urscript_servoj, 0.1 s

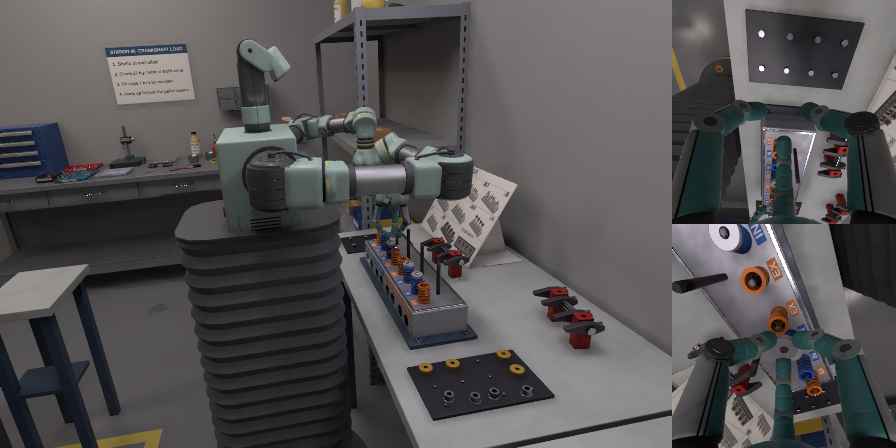R joints 87 8 -87 113 -130 114 123, 370 40 181, 0 -1 -100, -56 83 -1, 21, tips 0 -17 146, 15 10 145, -18 10 146. L joints 91 72 -83 124 -126 119 47, 377 359 224, 0 0 -100, 82 57 0, 41, tips 0 28 146, 25 -14 146, -25 -14 147. Torso joints 455. Base. Camera 34 -1056 625, 15 93 -34, 98 -18 -6
servoj([1.5263, 0.1366, -1.5263, 1.9641, -2.2606, 1.9956, 2.1435]) # right
rq_move(217) # right
set_thumb([0.000, -0.017, 0.146]) # right
set_index([0.015, 0.010, 0.145]) # right
set_middle([-0.018, 0.010, 0.146]) # right
servoj([1.5925, 1.2651, -1.4421, 2.1673, -2.1908, 2.0809, 0.8129]) # left
rq_move(182) # left
set_thumb([0.000, 0.028, 0.146]) # left
set_index([0.025, -0.014, 0.146]) # left
set_middle([-0.025, -0.014, 0.147]) # left
set_torso([0.455])
set_base([0.000, 0.000, 0.0000])

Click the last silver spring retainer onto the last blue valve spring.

servoj([1.5186, -0.0276, -1.5244, 1.7830, -2.2732, 1.9864, 2.1737]) # right
rq_move(244) # right
set_thumb([0.000, -0.002, 0.138]) # right
set_index([-0.003, 0.001, 0.135]) # right
set_middle([0.002, -0.002, 0.133]) # right
servoj([1.5927, 1.2645, -1.4417, 2.1681, -2.1903, 2.0809, 0.8141]) # left
set_thumb([0.000, 0.027, 0.146]) # left
set_index([0.024, -0.014, 0.146]) # left
set_base([0.000, 0.000, -0.0001])
